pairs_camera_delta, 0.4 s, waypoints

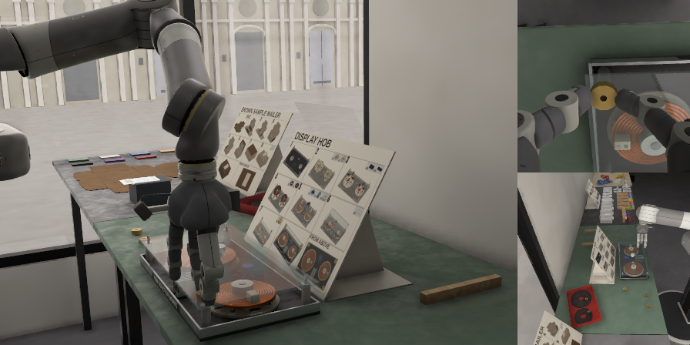R -87 182 952, 4 98 19, -33 -16 93, 20, tips 0 -23 176, 30 95 176, 0 21 177, -30 94 176. Base. Camera 1292, -4 -98 -19

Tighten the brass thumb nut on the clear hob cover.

position x=+0 y=+0 z=+1 rotation rx=+0.0 ry=-4.1 rz=-0.7 grip=+3 thumb thumb_x=+0 thumb_y=-2 thumb_z=+0 index index_x=+0 index_y=+0 index_z=+0 middle middle_x=+0 middle_y=+2 middle_z=+0 ring ring_x=+0 ring_y=+0 ring_z=+0 | base forward=+0 left=+0 turn_left=+0.0
